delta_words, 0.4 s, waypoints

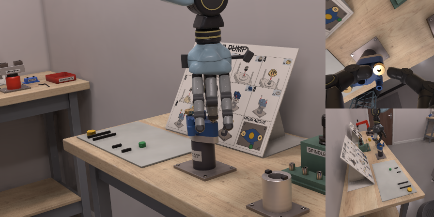R 92 337 1241, 0 100 0, -6 0 -100, 27, tips 0 -26 157, 30 124 157, 0 24 160, -30 124 157. Base. Camera 1334, -2 24 97, 100 8 0

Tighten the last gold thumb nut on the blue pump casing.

R left 1 away 1 tipaway 0 close 9t500505500i500499501m500495500r500500500 B500500500
